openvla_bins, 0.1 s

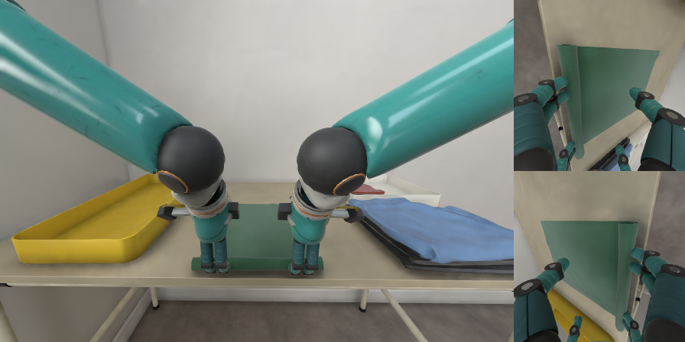R 80 139 377, 0 64 77, -1 77 -64, 90, tips 0 -54 146, 12 53 147, -12 53 147. L -69 138 379, 1 64 77, 1 -77 64, 90, tips 0 54 145, 12 -53 146, -12 -53 147. Base. Head 0 14. Camera 286, 0 -97 -25

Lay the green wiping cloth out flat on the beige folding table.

128 127 130 128 128 128 181 128 128 128 128 128 128 128 128 128 129 127 130 128 128 128 182 128 128 128 128 128 128 128 128 128 128 128 128 128 128
